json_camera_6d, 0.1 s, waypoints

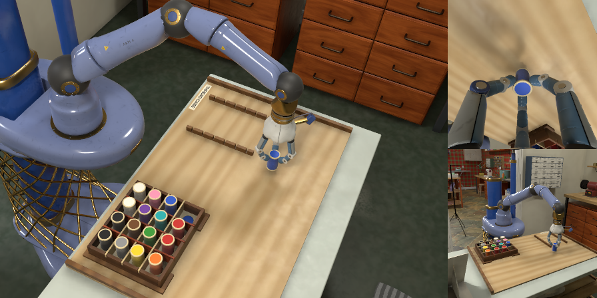R 141 16 1456, -6 66 75, -16 73 -66, 28, tips 0 -21 146, 19 11 146, -20 11 146. Base. Camera 1172, 6 -66 -75
{"arm": {"position": [0.141, 0.016, 1.456], "rotation": [0.986, 0.158, -0.062, -0.159, 0.735, -0.659], "gripper": 0.028, "thumb": [0.000, -0.021, 0.146], "index": [0.019, 0.011, 0.146], "middle": [-0.020, 0.011, 0.146]}, "base": [0.000, 0.000, 0.000]}

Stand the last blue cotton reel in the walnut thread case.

{"arm": {"position": [0.142, 0.002, 1.440], "rotation": [0.986, 0.155, -0.065, -0.159, 0.737, -0.657], "gripper": 0.014, "thumb": [0.000, -0.013, 0.143], "index": [0.007, 0.004, 0.141], "middle": [-0.010, 0.006, 0.141]}, "base": [0.000, -0.001, 0.000]}
